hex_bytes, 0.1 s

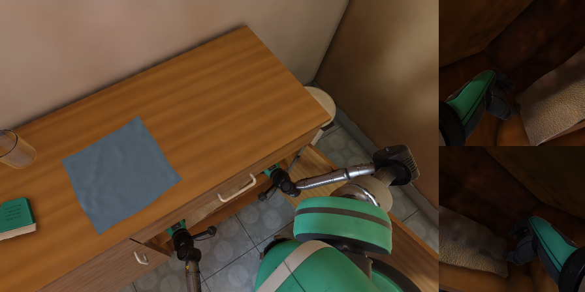R 135 1067 443, -27 87 42, -43 -50 75, 36, tips 15 21 125, 21 73 125, 4 72 125, -13 73 122, -27 75 110. L -184 1074 237, -23 89 39, 46 46 -76, 36, tips 15 -21 124, 21 -72 125, 4 -73 125, -13 -73 122, -28 -75 109. Camera 1518, -1 90 44, 100 1 0

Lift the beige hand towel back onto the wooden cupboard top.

80182F8828367FE7FF9EC8008008008008008008008008008008008008008008007F97CD8737CC7FE8069F6800800800800800800800800800800800800800800800
